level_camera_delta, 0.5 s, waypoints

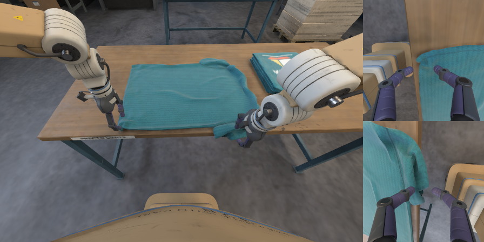R 211 432 255, 0 95 31, 3 31 -95, 35, tips 0 -26 146, 0 26 147. L -238 425 310, 0 100 0, -3 0 100, 44, tips 0 30 146, 0 -30 147. Base. Head 0 54. Camera 479, 0 81 59, 100 0 0

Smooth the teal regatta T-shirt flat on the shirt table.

R498514490523500501499t500501500i500501500 L498512498500500500499t500500500i500500500 B500500500
